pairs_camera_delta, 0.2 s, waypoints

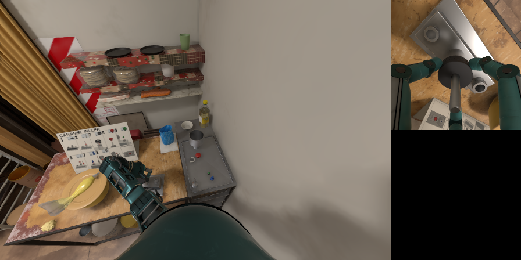R -314 287 768, 0 67 75, -90 32 -28, 49, tips 0 -33 152, 27 16 152, -29 17 152. Base. Head 0 48. Camera 1733, 0 -67 -74

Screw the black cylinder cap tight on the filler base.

position x=+0 y=-2 z=-1 rotation rx=-0.1 ry=-0.2 rz=-0.2 grip=+2 thumb thumb_x=+0 thumb_y=-1 thumb_z=+0 index index_x=+1 index_y=+1 index_z=+0 middle middle_x=+0 middle_y=+1 middle_z=+0 | base forward=+0 left=+0 turn_left=+0.0
